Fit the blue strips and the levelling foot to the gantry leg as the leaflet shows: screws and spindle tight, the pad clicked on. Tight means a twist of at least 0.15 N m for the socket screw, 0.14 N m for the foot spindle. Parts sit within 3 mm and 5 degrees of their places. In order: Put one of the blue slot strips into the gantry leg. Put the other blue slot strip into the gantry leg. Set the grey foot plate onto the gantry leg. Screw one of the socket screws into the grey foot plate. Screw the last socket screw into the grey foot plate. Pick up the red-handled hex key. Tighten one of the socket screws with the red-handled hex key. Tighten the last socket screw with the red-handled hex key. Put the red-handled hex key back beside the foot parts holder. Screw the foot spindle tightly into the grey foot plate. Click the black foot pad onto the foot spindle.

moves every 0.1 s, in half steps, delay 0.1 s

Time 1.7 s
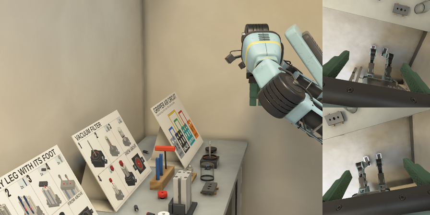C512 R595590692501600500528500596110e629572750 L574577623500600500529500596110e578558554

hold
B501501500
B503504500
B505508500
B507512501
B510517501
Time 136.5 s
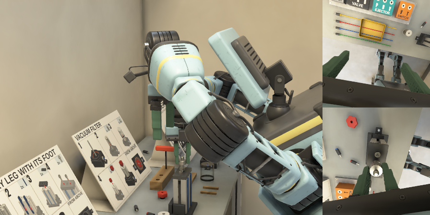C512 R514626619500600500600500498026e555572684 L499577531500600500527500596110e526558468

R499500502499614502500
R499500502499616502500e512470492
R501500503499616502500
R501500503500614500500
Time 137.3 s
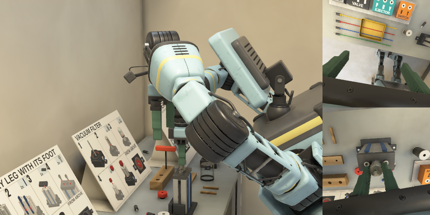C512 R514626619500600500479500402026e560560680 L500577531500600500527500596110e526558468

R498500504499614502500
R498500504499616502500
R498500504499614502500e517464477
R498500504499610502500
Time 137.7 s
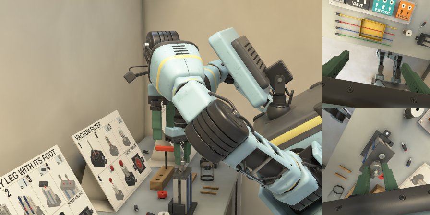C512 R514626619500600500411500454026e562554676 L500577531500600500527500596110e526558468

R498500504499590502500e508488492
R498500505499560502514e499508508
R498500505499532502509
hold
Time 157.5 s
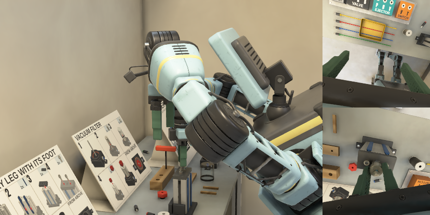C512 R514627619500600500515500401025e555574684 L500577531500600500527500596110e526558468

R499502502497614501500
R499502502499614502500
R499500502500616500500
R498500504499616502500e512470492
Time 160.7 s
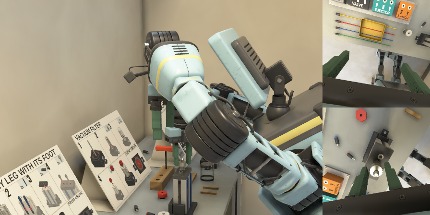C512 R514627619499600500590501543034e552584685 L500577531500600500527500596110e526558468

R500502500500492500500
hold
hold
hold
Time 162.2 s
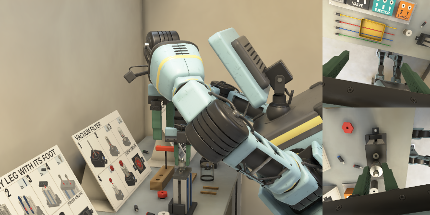C512 R514628619500600500600500491025e552581685 L500577531500600500527500596110e526558468

R499500502500606500500
R499500502498606499500e507482499
R497500501499606502500
R497500501499606502500
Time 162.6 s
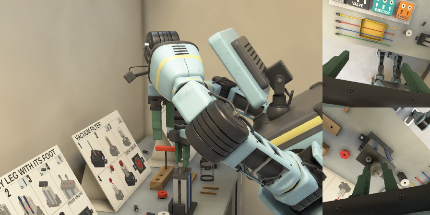C512 R514628619500600500553500415025e554577685 L500577531500600500527500596110e526558468

R497500501499606502500e508478497
R499500502499606502500
R498500504499602502500e511474496
R498500504499580502500
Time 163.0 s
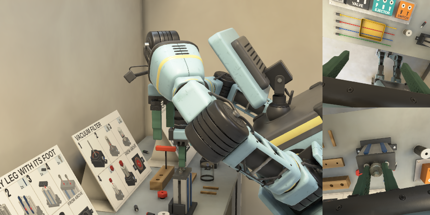C512 R514628619500600500485500401025e555572684 L500577531500600500527500596110e526558468

R498500504499558502500
R498500504499550502500
R498500504499548502500
R501500503500548500500
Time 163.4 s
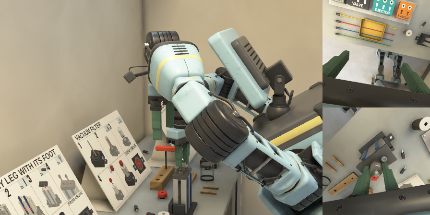C512 R514628619500600500435500424026e557569683 L499577531500600500527500596110e526558468

R502500501500546500500
R502500501500534500500
R500500500498522499500
R499500502498520499500e504488495
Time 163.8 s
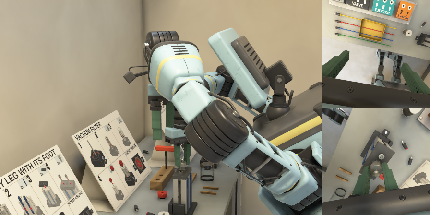C512 R514628619499600500413499451025e557567682 L499577531500600500527500596110e526558468

R499500502500520500500
R499500502500518500500
R500500500500516500500
R500500500500512500500
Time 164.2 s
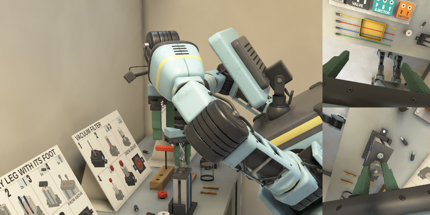C512 R514628619500600500408500462026e558566682 L500577531500600500527500596110e526558468

hold
hold
R500500500500502500531
hold
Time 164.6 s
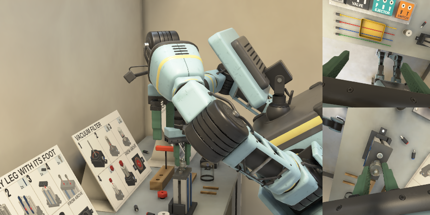C512 R514628619500600500406500466026e558565682 L499577531500600500527500596110e526558468

hold
hold
hold
hold
hold
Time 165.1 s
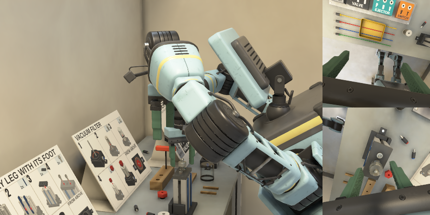C512 R514628619500600500406500467057e558565682 L499577531500600500527500596110e526558468

hold
R500480500
R503460499e503500503
R510440498e505500504
R518430495e505496502
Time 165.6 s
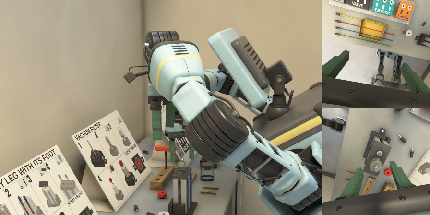C512 R515622619500600500406500466057e558565682 L499577531500600500527500596110e526558468

R531434490e505494502
R539446487e510488502
R533464489
R525478493
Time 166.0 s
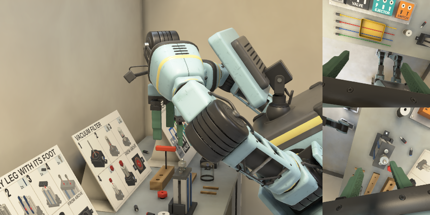C512 R521608617500600500406500466057e560563682 L500577531500600500527500596110e526558468

R513490495
hold
R500500500
hold
hold
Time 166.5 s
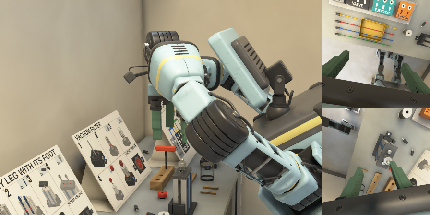C512 R524606616500600500406500466057e561561682 L499577531500600500527500596110e526558468

B500497500
B500491500
B500484500
B500479500
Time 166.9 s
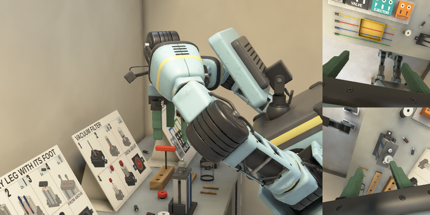C512 R524606617500600500406500466057e562561684 L500577532500600500527500596110e526558469

B500474500
B500470500
B500467500
B500466500
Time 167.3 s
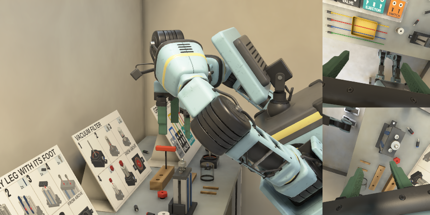C512 R528606630500600500406500466057e565561695 L503577545500600500527500596110e529558480

B500466500
B500468499
B500470499
B500473500
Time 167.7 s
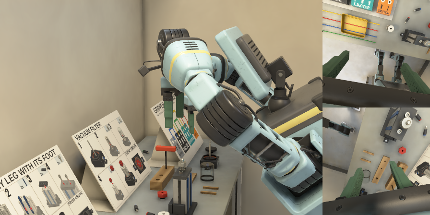C512 R532606645500600500406500467057e569561709 L507577560500600500527500596110e533558495

B500477500
B500483500
B500489500
hold
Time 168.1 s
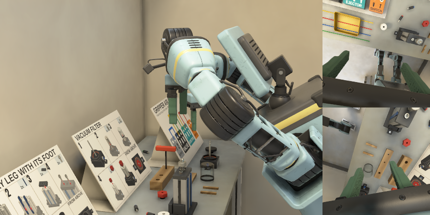C512 R534606654500600500406500467057e571561719 L510577569500600500527500596110e535558505

hold
hold
hold
hold
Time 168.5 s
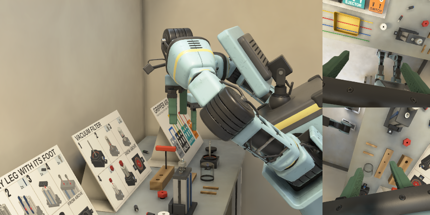C512 R534606654500600500406500466057e572561720 L510577569500600500527500596110e536558506

R505504524
R508508545500498500500
R510510570500496500500
R514512587500496500520
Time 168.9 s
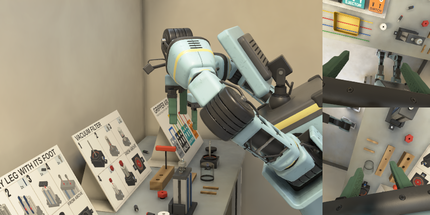C512 R535607661500600500406500465057e574563724 L510577569500600500527500596110e536558506

R518516598500496500500
R519516600500496500500
R518516602501496498500e568534554
R516516601503494499500
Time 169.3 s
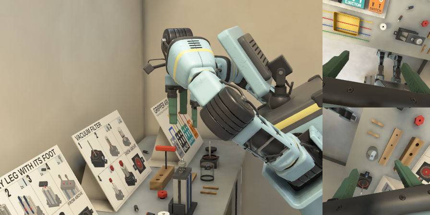C512 R539610680500600499407499463077e587571738 L510577569500600500527500596110e536558506

R516514601
R516516601500496500500
R516516601500496500500
R518514602503496499500
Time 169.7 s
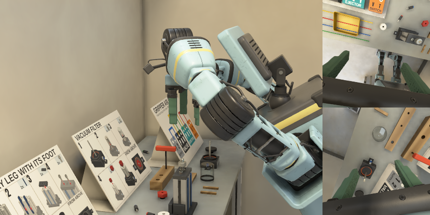C512 R543615705500600499409500459077e601580747 L510577569500600500527500596110e536558506

R518514602503496499500
R516516601502496501500e555522514
R516516601502496501500
R516514601500494500500
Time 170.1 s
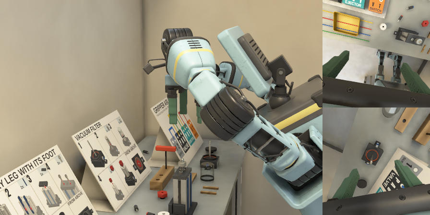C512 R547618728500600500410500456077e614587752 L510577569500600500527500596110e536558506

R516518601
R517524599503496499500
R516534597503496499500
R516544592502496501500
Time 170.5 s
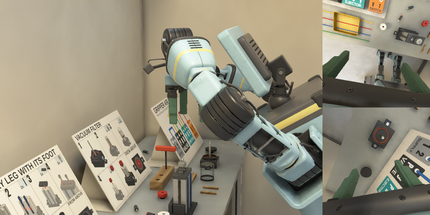C512 R551623750500600500412500453077e622592753 L510577569500600500527500596110e536558506

R515556585502496501500
R513568576502494501500
R509580563
R507586553500496500500
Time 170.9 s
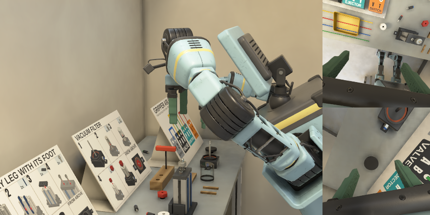C512 R554636768500600500414500450077e627597754 L510577569500600500527500596110e536558506

R507584544500494500500
R505578533502496501500
R504560521502498501500
R501540512502498501500
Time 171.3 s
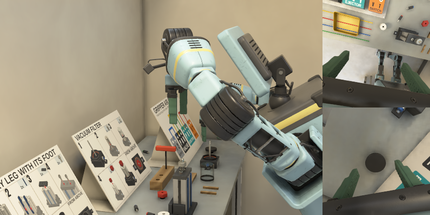C512 R555654777501600500415500447077e628601754 L510577569500600500527500596110e536558506

R499520506
hold
hold
hold
hold
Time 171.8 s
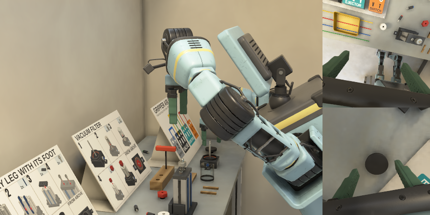C512 R555658778500600500415500447077e628602754 L510577569500600500527500596110e536558506

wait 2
R499500497
hold
R500500500
hold
R500502500498500499493
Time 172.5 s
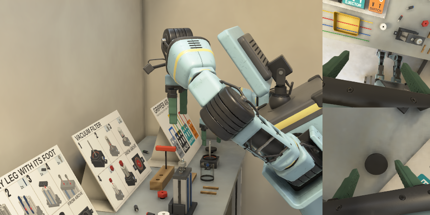C512 R555658778500600501415500447077e628602754 L510577569500600500527500596110e536558506

R498514504
R499526506e496496500 Le500500500
R499528506
R498524504
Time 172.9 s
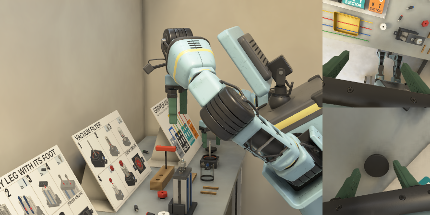C512 R555661779501600500415500447070e627602754 L510577569500600500527500596110e536558506

R500522500
R500516500
R500508500
hold
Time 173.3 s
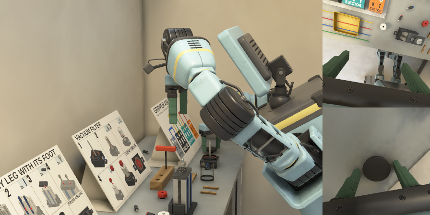C512 R555666779500600500415500447070e626602754 L510577569500600500527500596110e536558506

hold
R500500500500500500460
R500500500500500500460
R500500500500500500460
R500500500500500500490
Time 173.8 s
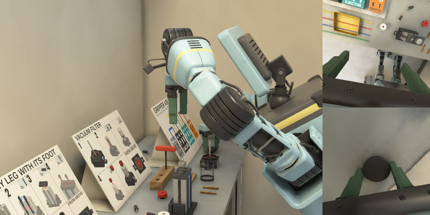C512 R555666779500600500415500447055e626602754 L510577569500600500527500596110e536558506

R500500500500500500490
R500500500500500500490
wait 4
R500478500
R500452500
R500424500
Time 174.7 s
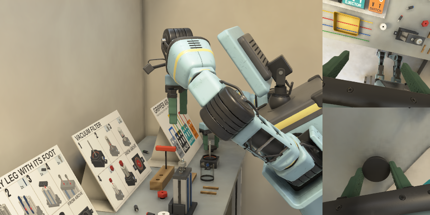C512 R555663779500600500415500447054e627602754 L510577569500600500527500596110e536558506

R500406500500500500500
R500398500
R501396498
R497394492
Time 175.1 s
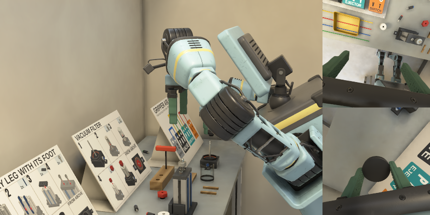C512 R555642779500600500416500446054e627599754 L510577569500600500527500596110e536558506

R495396482e482470496
R490406463e480464496
R486416443500500500500
R481436424
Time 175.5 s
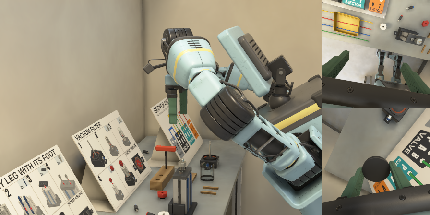C512 R553620773500600500416500446054e623593754 L510577569501600500527500596110e536558506

R477458409
R474480401
R473494398
R472500396
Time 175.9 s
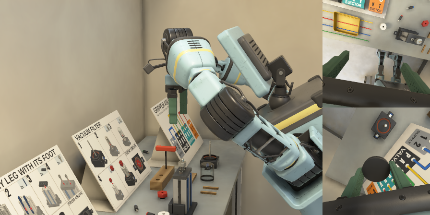C512 R548612753500600501416500446054e619589753 L510577569500600500527500596110e536558506

R473502394e470482493
R473504394e466478492
R474504396e461478489
R474506396497500501500
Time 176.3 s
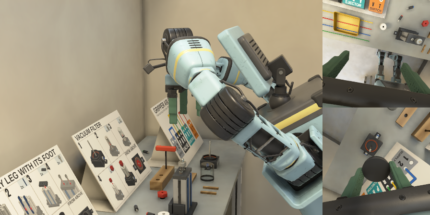C512 R543612730500600501416501446054e612585751 L510577569500600500527500596110e536558506

R472504396
R473502394
R474504395
R474504396e438468466
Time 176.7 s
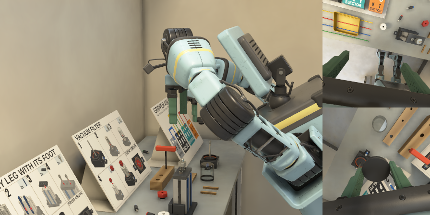C512 R537612707500600500416500446054e600580747 L510577569500600500527500596110e536558506

R474502396
R474502396
R474504395
R474502396
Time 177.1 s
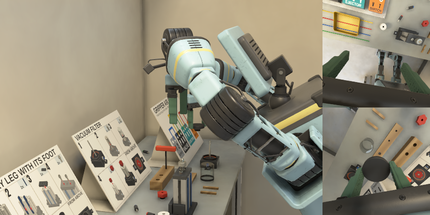C512 R532613687500600500416500446054e585574738 L510577569500600500527500596110e536558506

R473502398e437474439
R474502396
R474502396
R475502397
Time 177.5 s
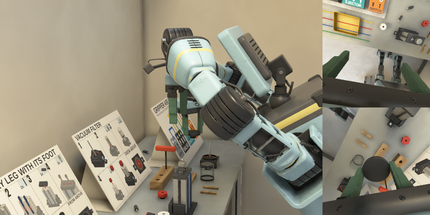C512 R525614660500600500416501446054e571568724 L510577569500600500527500596110e536558506

R475502397
R474502396
R473502398
R476502406e467492416
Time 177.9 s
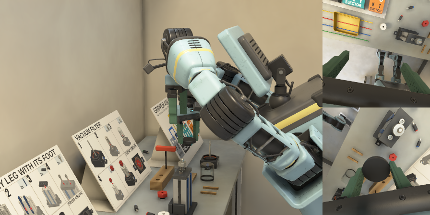C512 R519614638501600500416501446054e558566706 L510577569500600500527500596110e536558506

R479502414e476492421
R484502436
R490502458
R496500481
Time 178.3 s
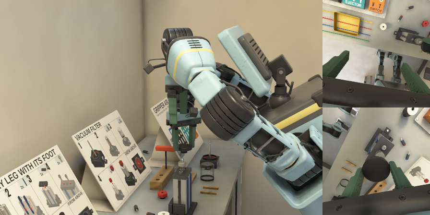C512 R515614621500600500416501446054e552565689 L510577569500600500527500596110e536558506

hold
hold
hold
hold
hold
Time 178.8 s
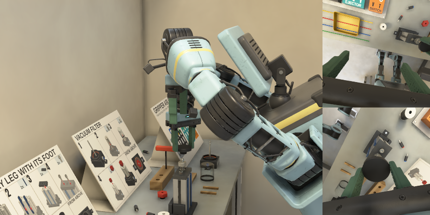C512 R515614619500600500416500446054e552565686 L510577569500600500527500596110e536558506

R498514499
R495526496
R497528497
R499524497
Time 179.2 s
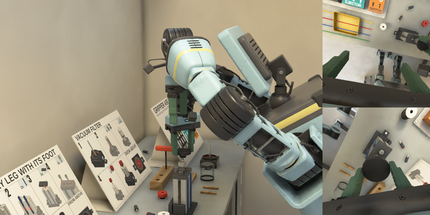C512 R515617619500600500416500446054e551567686 L510577569500600500527500596110e536558506

R500518500
R501516498
R501512498
R501510498
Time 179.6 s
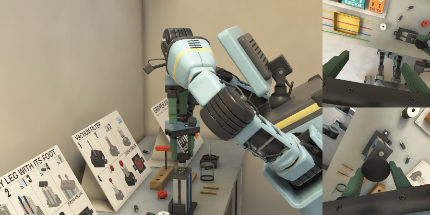C512 R514621619500600500416500446054e550568686 L510577569500600500527500596110e536558506

hold
R503510497
hold
hold
R503506497
R503500497
R503498497
R503494497
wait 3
R503496497
R503498497497500501530
